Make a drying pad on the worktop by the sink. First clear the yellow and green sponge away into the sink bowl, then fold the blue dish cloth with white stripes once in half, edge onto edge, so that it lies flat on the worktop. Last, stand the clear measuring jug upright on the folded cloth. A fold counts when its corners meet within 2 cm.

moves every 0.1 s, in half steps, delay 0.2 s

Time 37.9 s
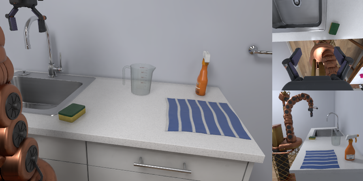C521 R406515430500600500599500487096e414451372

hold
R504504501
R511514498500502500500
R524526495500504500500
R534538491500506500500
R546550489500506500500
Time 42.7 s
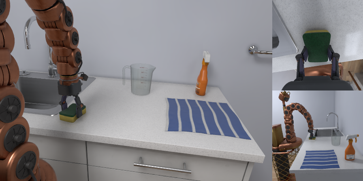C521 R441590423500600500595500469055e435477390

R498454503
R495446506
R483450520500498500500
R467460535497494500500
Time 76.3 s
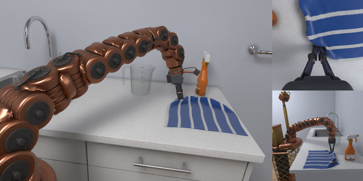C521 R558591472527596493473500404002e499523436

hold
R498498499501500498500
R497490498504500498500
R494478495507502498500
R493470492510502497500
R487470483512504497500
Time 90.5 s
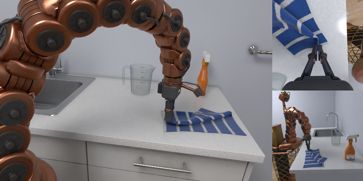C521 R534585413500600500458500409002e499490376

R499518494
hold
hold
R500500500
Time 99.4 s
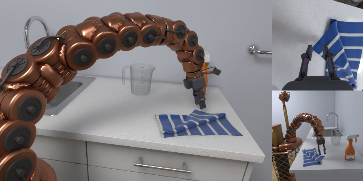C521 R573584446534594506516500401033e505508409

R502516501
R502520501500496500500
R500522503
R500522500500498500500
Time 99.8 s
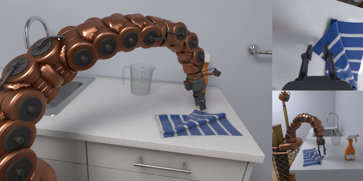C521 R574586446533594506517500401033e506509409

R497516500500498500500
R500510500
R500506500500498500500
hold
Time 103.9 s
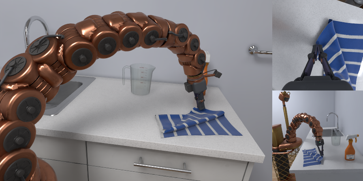C521 R574586444533594510521503402003e507507405

R504470471515492503500
R504472471514490505500
R507476470515490506500
R508480469516490505500
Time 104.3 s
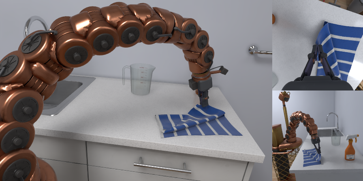C521 R574579438530593522528513405002e508502392

R511488468515490506500
R511494468515488506500
R514502468517488507500
R518504466517488507500
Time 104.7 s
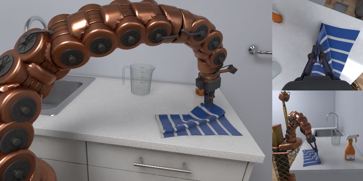C521 R577575431524591535534526409002e511502381

R518506469515488506500
R513504475514490505500
R512502477509492504500
R506504485506494505500
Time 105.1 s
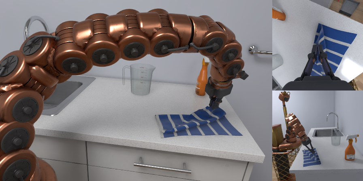C521 R579575425516588546540537416002e516507374

R505500494
R501500498
hold
hold
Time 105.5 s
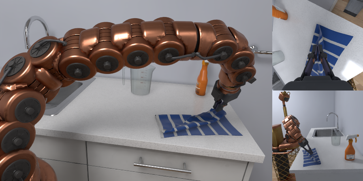C521 R582576420511584552543544421002e519511372

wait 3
R502502497502498501500
R506504492504496501500
R512508487504496501500
R516510482505494504500
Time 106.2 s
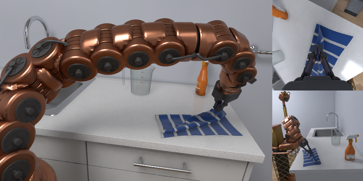C521 R582576420510584553543545422002e520511372

R519510481506494505500
R519508481508492503500
R516508482506492502500
R517506480505494504500
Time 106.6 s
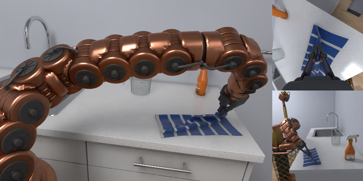C521 R585577417506582556545548425002e524517371

R512508484505494504500
R507508490e516510485
R502502494503498500500e507498488
hold
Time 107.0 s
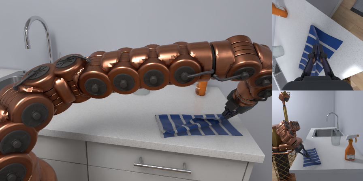C521 R589579413500580560548552430002e530523369

hold
hold
R500500500
hold
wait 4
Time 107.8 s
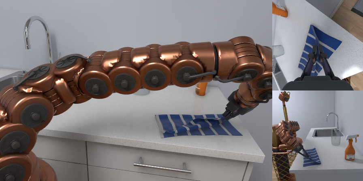C521 R589580412500580561548553430002e531523367

R500500500
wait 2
R504502498
R509504494501502498500
R513508490505504496500
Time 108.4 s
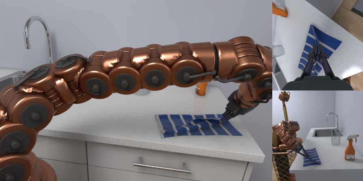C521 R589580412500580561548553430002e531523367

R515510486505504496500
R516512485505504496500
R515512486504504495500
R513508490504504495500
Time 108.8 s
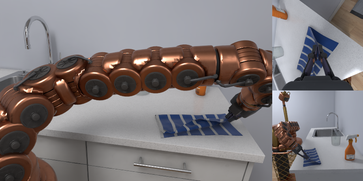C521 R591581411503578562548554431002e532525365

R510506493502504497500
hold
hold
hold
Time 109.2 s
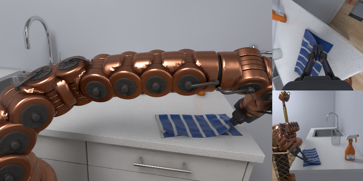C521 R595583408507576564547554431002e532527363

hold
hold
R500500500
hold
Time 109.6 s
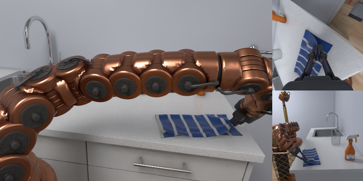C521 R595583408507576564547554431002e532527363

hold
R500504500
R502508501500498497500
R503512500
R503516500500500497500
R504518501500500497500
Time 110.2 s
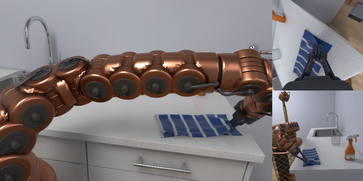C521 R595584408507576564548554431002e532527363

R503514502499498494500
R502512501
R500508500
R501504498498500499500
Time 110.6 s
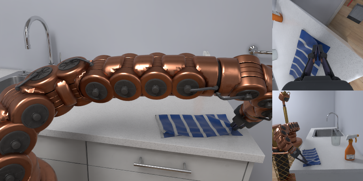C521 R596588408509576564550552431002e532529363

hold
hold
hold
R500500500
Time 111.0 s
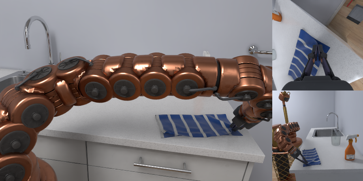C521 R596589408509577564551551431002e532529364

R500500500500500500515
R501498498
R502494497
R501494496
R500494497
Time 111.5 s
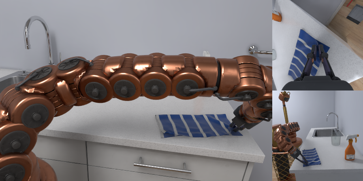C521 R596588408509577564551551431011e532529364

hold
hold
hold
R500496500500500500508
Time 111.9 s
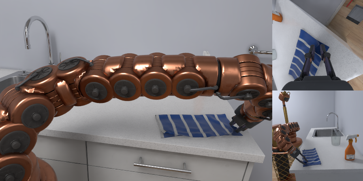C521 R596587407510577564551551431018e532529363

R500490500
R500488500
R500488500
hold
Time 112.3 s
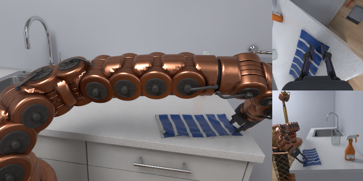C521 R596587407510577564551551431023e532529363

hold
hold
hold
R501498496
R503494492
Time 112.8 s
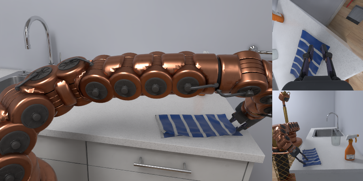C521 R596585407510577564551551431025e532528363

R507492488
R507490483497502498500
R506484482492508497500
R500480487488510496500
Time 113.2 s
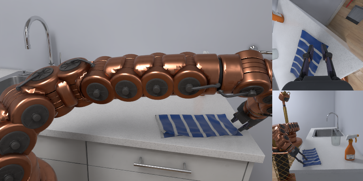C521 R597584405510577563551551430026e533528362

R495482486486512495500
R496484485485512494500
R496484489486510495500e475472514
R496488492490508497500e483470503
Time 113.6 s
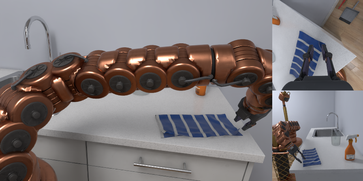C521 R597580402517581556547543423026e529524364

hold
R498498499
hold
hold
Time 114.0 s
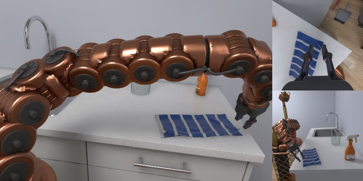C521 R597578400521584550544538418026e525519365

R498500506496496499505
R496502512488494499500
R493504520484490498500
R492506524480486497500
R494506528475484497497
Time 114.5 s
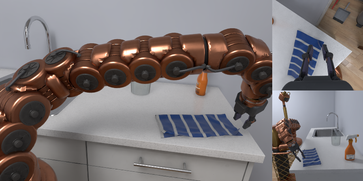C521 R596578402520586547546534418029e525519368

R493504532472484497500
R491506528474484498500
R490506530474484498500
R493508527475484497500e499500552
